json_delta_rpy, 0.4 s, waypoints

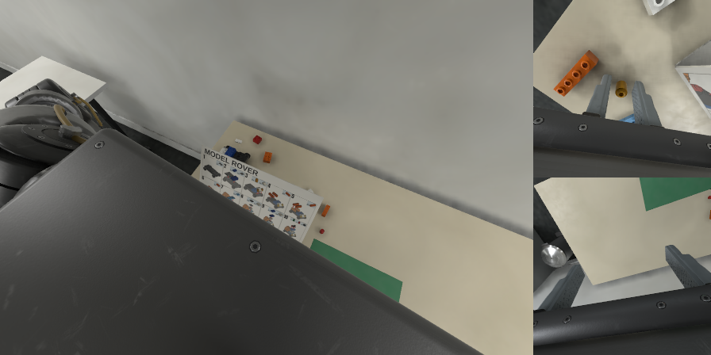R 357 -478 549, 0 0 -100, 0 100 0, 110. L 137 444 20, 0 0 -100, 65 -76 0, 29. Base. Head 32 62. Camera 105 34 832, 40 25 -88, 53 -85 0

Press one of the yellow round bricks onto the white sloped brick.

{"right": {"position": {"x": 0.2, "y": 0.0, "z": 0.0}}, "left": {"position": {"x": -0.2, "y": -0.2, "z": 0.3}, "rotation": {"roll": 0.4, "pitch": 0.3, "yaw": 0.3}, "grip": 0.00}, "base": {"forward": -0.1, "left": 0.0, "turn_left": 0.0}, "head": {"pan": -0.7, "tilt": 0.0}}
